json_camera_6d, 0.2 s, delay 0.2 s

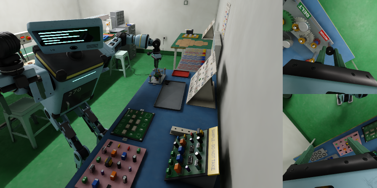R -413 32 628, 2 86 51, 58 -42 69, 110. L 135 -259 1608, 2 86 51, -35 -47 81, 25. Base. Camera 682, -2 -86 -51
{"right": {"position": [-0.413, 0.032, 0.628], "rotation": [-0.811, -0.279, 0.515, 0.585, -0.422, 0.692], "gripper": 0.110}, "left": {"position": [0.135, -0.259, 1.608], "rotation": [-0.938, 0.192, -0.290, -0.347, -0.469, 0.812], "gripper": 0.025}, "base": [0.000, 0.000, 0.000]}

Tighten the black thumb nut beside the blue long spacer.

{"right": {"position": [-0.413, 0.032, 0.628], "rotation": [-0.811, -0.279, 0.514, 0.585, -0.422, 0.693], "gripper": 0.110}, "left": {"position": [0.136, -0.260, 1.607], "rotation": [-0.926, 0.207, -0.317, -0.378, -0.462, 0.802], "gripper": 0.040}, "base": [0.000, 0.000, 0.000]}
